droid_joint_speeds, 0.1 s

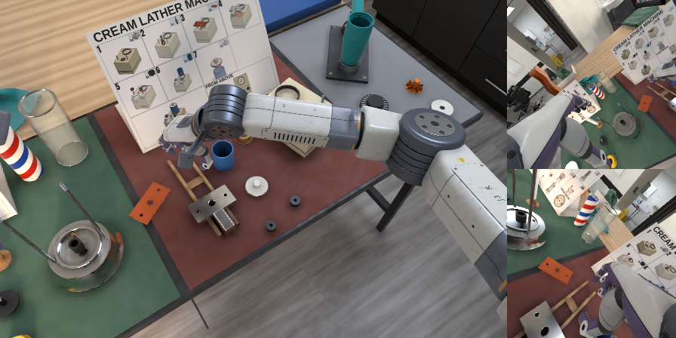R joints 76 23 -78 73 61 -58 24, 691 -47 114, 0 0 -100, 88 48 0, 41, tips 15 8 117, 15 85 118, 6 43 74, -10 40 66, -21 39 60. L joints 95 46 -56 101 71 -103 46, 564 233 409, 0 0 -100, -100 0 0, 96, tips 15 12 123, 21 -106 124, 4 -106 125, -13 -107 122, -28 -104 102. Torso joints 680. Camera 227 82 794, 45 -29 -84, -54 -84 0

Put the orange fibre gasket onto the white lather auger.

[-0.08, -0.50, -0.01, -0.57, 0.01, 0.13, -0.21, 0.57, 0.000, 0.000, 0.000, 0.000, 0.000, 0.000, 0.000, 0.000, 0.000, 0.000, 0.000, 0.000, 0.000, 0.000, 0.000, 0.00, -0.01, -0.01, -0.02, -0.01, 0.00, -0.01, 0.00, 0.000, 0.000, 0.000, 0.000, 0.000, 0.000, 0.000, 0.000, 0.000, 0.000, 0.000, 0.000, 0.000, 0.000, 0.000, -0.001]
